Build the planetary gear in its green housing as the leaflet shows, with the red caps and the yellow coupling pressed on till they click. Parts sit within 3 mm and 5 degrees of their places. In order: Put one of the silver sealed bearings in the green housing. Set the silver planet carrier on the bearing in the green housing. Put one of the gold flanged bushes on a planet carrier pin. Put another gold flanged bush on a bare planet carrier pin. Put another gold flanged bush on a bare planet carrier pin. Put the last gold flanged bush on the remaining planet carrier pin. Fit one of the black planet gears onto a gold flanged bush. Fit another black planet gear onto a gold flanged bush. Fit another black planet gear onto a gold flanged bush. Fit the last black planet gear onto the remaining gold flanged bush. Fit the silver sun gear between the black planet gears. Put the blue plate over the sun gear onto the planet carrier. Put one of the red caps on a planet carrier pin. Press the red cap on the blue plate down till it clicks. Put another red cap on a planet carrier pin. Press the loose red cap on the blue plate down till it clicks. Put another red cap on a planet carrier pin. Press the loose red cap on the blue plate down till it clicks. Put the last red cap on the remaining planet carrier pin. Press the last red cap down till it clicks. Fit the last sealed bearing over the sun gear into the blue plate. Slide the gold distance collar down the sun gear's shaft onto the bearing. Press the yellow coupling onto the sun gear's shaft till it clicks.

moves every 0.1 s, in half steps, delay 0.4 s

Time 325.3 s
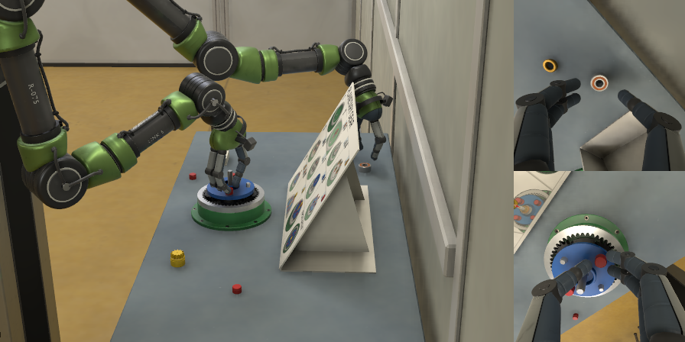C523 R480691675500600500432499427019t500481646i512518647m488518647e399660616 L563700743500600500554500416051t500535645i512466646m488467647e470635735

R500496460500496500500m500501500
R503500454500494500500
R502502446500494500500t500499500i500501500m500502500
R503504433500492500500
R503504420500490500500t500498500i500502500m500502500
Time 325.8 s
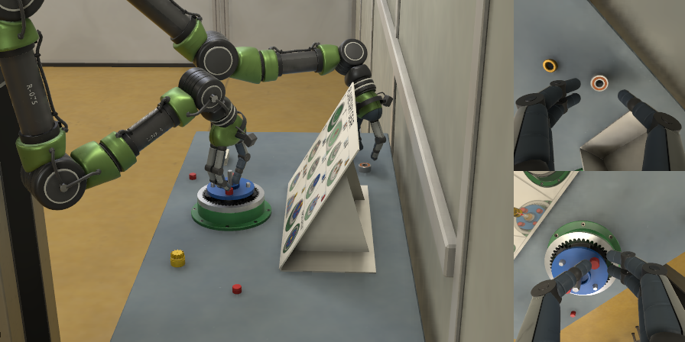C523 R480688670500600500433500426021t500480646i512519647m488518647e399660615 L563700743500600500554500416051t500535645i512466646m488467647e470635735

R504502407500488500500
R505502398500488500500t500498500i500502500m500502500
R506504389500488500500
R507504385500486500500t500498500i500502500m500502500
R506504387500486500500
